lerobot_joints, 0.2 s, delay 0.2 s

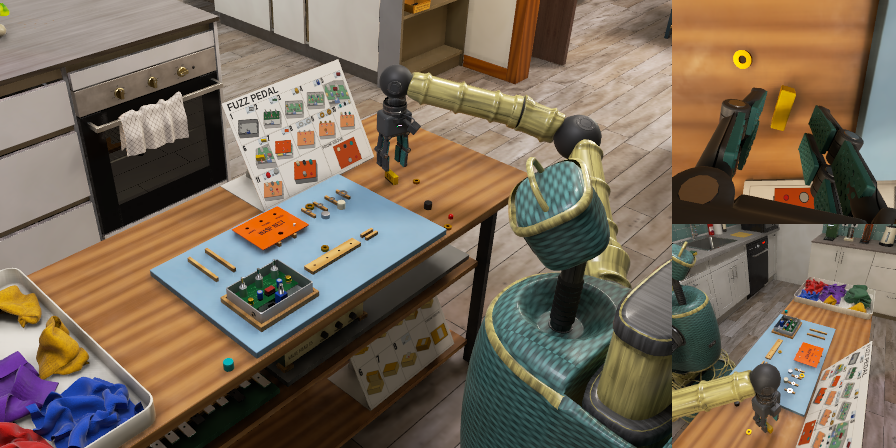R joints 118 49 79 87 -72 -101 -126, 787 -332 69, 0 0 -100, 27 96 0, 44. Torso joints 281. Base. Camera -418 999 1080, 60 -56 -57, -68 -73 0
{"j1.pos": 118.2, "j2.pos": 49.4, "j3.pos": 78.9, "j4.pos": 87.4, "j5.pos": -72.4, "j6.pos": -101.2, "j7.pos": -126.1, "grip.pos": 40, "t1.pos": 281.2, "forward.pos": 0.0, "left.pos": 0.0, "turn_left.pos": 0.0}

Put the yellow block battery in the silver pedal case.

{"j1.pos": 117.1, "j2.pos": 50.0, "j3.pos": 77.6, "j4.pos": 88.9, "j5.pos": -73.1, "j6.pos": -98.8, "j7.pos": -125.8, "grip.pos": 25, "t1.pos": 281.2, "forward.pos": 0.0, "left.pos": 0.0, "turn_left.pos": 0.0}
